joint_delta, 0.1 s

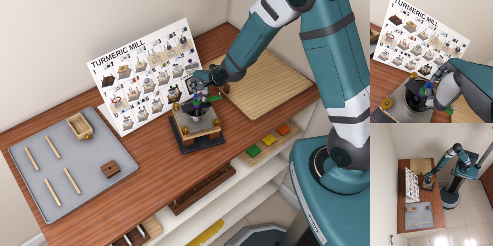R joints 61 31 128 -17 21, 322 -418 175, 21 7 -98, 22 -98 -2, 9, tips 17 27 107, 18 58 108, 6 44 65. Torso joints 861. Base. Camera 485 351 1029, -10 -61 -78, -99 17 -1

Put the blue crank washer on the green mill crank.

R500503499497500491t499502499i501495497m500500500 B500500500
